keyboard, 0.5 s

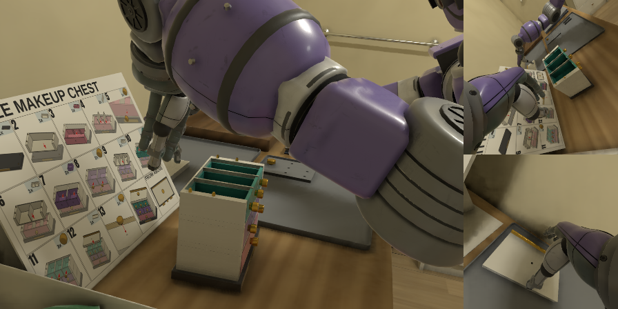R -151 370 1063, -4 100 2, -95 -5 30, 96, tips 14 -7 123, 23 120 117, 4 123 122, -14 121 116. L -76 198 565, -20 98 2, -12 0 -99, 24, tips 15 -27 124, 21 -66 126, 4 -66 126, -13 -66 121. Base. Camera 426, 3 32 95, 100 -9 0

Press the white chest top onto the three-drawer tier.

R> d11 f16 s3 k1 l2 thumb 0 -6 -1
